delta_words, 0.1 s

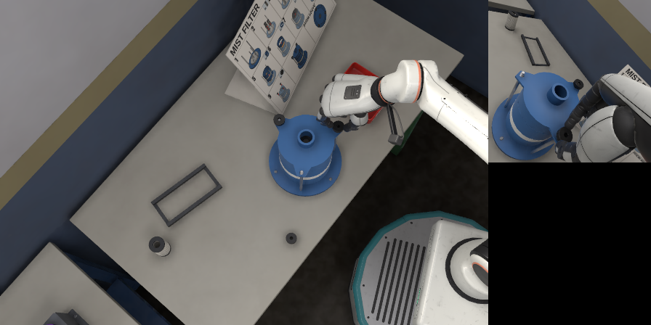R 128 1251 509, 0 100 2, -97 0 23, 11, tips 22 45 176, 21 90 178, 10 64 89, -14 60 80, -31 59 73. Camera 2308, -9 95 31, 100 9 0

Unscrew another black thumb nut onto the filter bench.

R right 0 tipnear 1 ccw 11 close 11t500509498i501490497m500500500r500500500l501500500
